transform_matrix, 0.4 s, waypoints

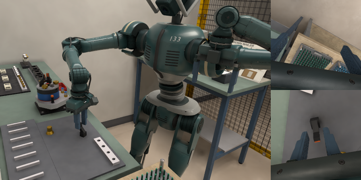R 463 -131 53, 0 0 -100, 97 24 0, 30. L 253 291 302, 0 0 -100, 0 100 0, 110. Base. Camera 934 519 536, -72 -58 -38, -64 76 6
right matrix: -0.236 0.972 0.000 0.463 0.972 0.236 0.001 -0.131 0.001 0.000 -1.000 0.053; gripper: 0.030
left matrix: -1.000 -0.002 0.001 0.253 -0.002 1.000 -0.002 0.291 -0.001 -0.002 -1.000 0.302; gripper: 0.110
base: 0.000 0.000 0.000

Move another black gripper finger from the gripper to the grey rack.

right matrix: 0.043 0.999 -0.007 0.458 0.999 -0.043 -0.001 -0.177 -0.002 -0.007 -1.000 0.116
left matrix: -1.000 -0.002 0.001 0.253 -0.002 1.000 -0.001 0.291 -0.001 -0.002 -1.000 0.302
